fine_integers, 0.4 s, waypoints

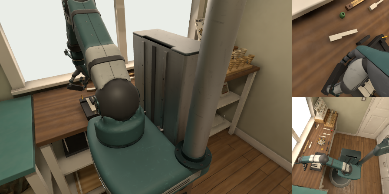R 86 -584 102, 59 10 -80, -79 -12 -60, 45, tips 15 6 124, 15 88 125, 7 45 63. Base. Camera 184 358 574, -43 -73 -54, -86 51 0
8633,-58405,10180,-19653,16825,-5528,4490,1489,645,12437,1496,8805,12542,663,4464,6283,0,0,0

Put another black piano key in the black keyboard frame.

5691,-55516,10180,-15672,20857,-5527,3001,1521,1516,12442,1502,7978,12560,660,4466,6274,51,0,7
